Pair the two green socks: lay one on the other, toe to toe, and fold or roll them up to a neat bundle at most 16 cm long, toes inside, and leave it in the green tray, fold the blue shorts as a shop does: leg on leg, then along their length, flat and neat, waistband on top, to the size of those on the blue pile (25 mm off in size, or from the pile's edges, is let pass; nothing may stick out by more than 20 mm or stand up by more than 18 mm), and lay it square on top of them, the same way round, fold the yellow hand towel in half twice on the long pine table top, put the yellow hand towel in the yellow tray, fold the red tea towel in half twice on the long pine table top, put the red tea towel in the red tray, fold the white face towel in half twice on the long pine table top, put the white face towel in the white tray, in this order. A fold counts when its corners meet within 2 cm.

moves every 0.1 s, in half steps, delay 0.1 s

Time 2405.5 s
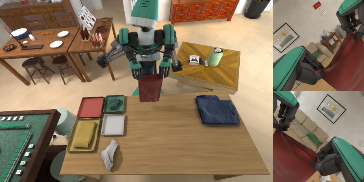C552 R492677423514590459529456415000t517533624i521549625m504546625r488547622l473549609e407686489 L529677423484590459532544584000t515467624i521452625m504454626r488453622l472451609e577718490

hold
hold
hold
hold
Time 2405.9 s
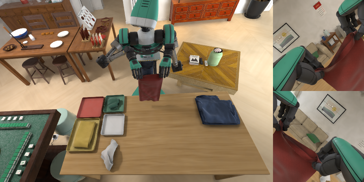C552 R492677423514590459529456415000t517533624i521549625m504546625r488547622l473549609e407686489 L529677424484590459532544584000t515467624i521452625m504454626r488453622l472451609e577718489

hold
hold
hold
hold
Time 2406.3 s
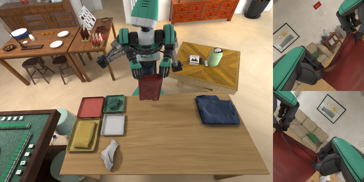C552 R492677423514590459529456415000t517533624i521549625m504546625r488547622l473549609e407686489 L529677423484590459532544584000t515467624i521452625m504454626r488453622l472451609e577718489

hold
hold
hold
hold
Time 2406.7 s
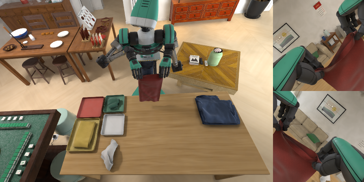C552 R492677423514590459529456415000t517533624i521549625m504546625r488547622l473549609e407686489 L529677423484590459532544584000t515467624i521452625m504454626r488453622l472451609e577718489

hold
hold
hold
hold
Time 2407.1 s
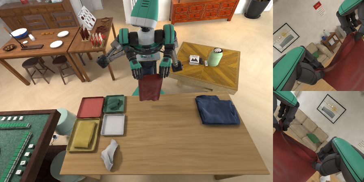C552 R492677423514590459529456415000t517533624i521549625m504546625r488547622l473549609e407686489 L529677423484590459532544584000t515467624i521452625m504454626r488453622l472451609e577718489

hold
hold
hold
hold
